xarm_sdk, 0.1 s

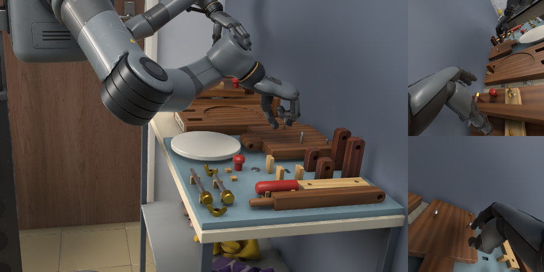R 538 -286 903, 24 3 -97, 87 -45 20, 8, tips 17 29 123, 25 63 125, 6 44 75, -13 40 66. L 652 234 981, 9 -19 -98, -39 90 -21, 96, tips 17 13 122, 29 -106 123, 6 -107 125, -18 -107 121. Base. Camera -91 -1167 1246, 41 85 -34, 91 -41 6
right.set_servo_cartesian([537.7, -285.9, 902.6, 168.4, -7.7, 63.9])
right.set_gripper_position(70)
right.move_thumb(16.7, 29.2, 123.1)
right.move_index(25.0, 63.3, 124.8)
right.move_middle(5.6, 43.9, 74.9)
right.move_ring(-13.1, 40.1, 66.2)
left.set_servo_cartesian([651.7, 234.4, 980.6, -167.9, 0.2, -156.6])
left.set_gripper_position(850)
left.move_thumb(16.9, 12.7, 121.9)
left.move_index(29.1, -106.0, 123.5)
left.move_middle(5.6, -106.9, 124.6)
left.move_ring(-18.0, -107.0, 121.0)
base.move(0.0, 0.0, 0.0)

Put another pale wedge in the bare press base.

right.set_servo_cartesian([519.6, -343.9, 893.4, 171.6, -10.6, 63.4])
right.set_gripper_position(71)
right.move_thumb(16.8, 29.0, 123.2)
right.move_index(24.8, 63.4, 124.7)
right.move_middle(5.6, 44.3, 75.2)
right.move_ring(-13.3, 40.1, 66.3)
left.set_servo_cartesian([651.7, 234.5, 980.4, -167.9, 0.3, -156.5])
